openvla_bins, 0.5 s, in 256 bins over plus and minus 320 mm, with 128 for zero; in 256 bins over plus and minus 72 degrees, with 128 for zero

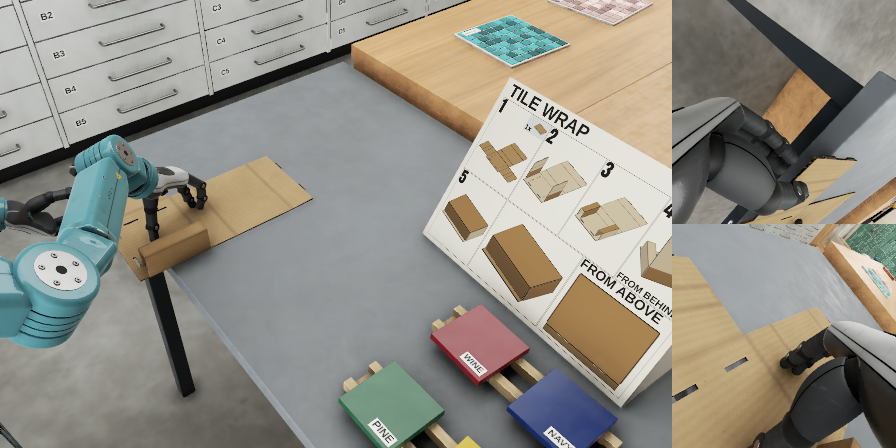R -289 -12 1137, 1 73 69, 57 -57 60, 88, tips 14 -6 125, 21 96 127, 4 98 124. L -475 -46 1196, 89 -43 16, -19 -66 -73, 19, tips 15 -30 124, 21 -65 125, 4 -64 125. Base. Camera 775, 0 -74 -68

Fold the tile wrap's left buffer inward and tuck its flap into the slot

128 128 128 128 128 128 239 128 127 128 128 129 128 128 128 128 134 125 132 128 129 128 9 128 125 128 128 131 128 128 132 128 128 128 128
